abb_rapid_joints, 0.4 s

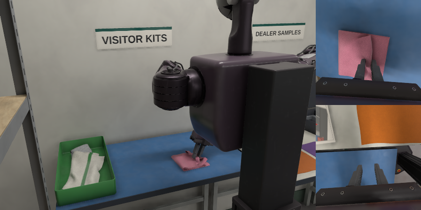R joints 117 73 -127 138 -77 -3 64, 311 -270 131, 0 0 -100, -100 4 0, 30. L joints 91 -21 -124 78 -78 10 6, 358 -43 22, 1 36 -93, -3 -93 -36, 14. Torso joints 746. Base. Camera -578 525 628, 88 -36 -30, -38 -92 -3
T_ROB_R: MoveAbsJ [116.8,73.3,-127.0,138.1,-76.9,-3.4,64.3], vmax, fine, tool0;
T_ROB_R: g_MoveTo 30.0;
T_ROB_L: MoveAbsJ [91.0,-20.8,-123.6,78.3,-77.6,10.0,5.9], vmax, fine, tool0;
T_ROB_L: g_MoveTo 14.2;
Set_torso [745.7];
Set_base [0.0,0.0,0.0];

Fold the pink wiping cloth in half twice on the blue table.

T_ROB_L: MoveAbsJ [91.1,-20.9,-123.6,78.2,-77.6,10.0,5.8], vmax, fine, tool0;
T_ROB_L: g_MoveTo 19.4;
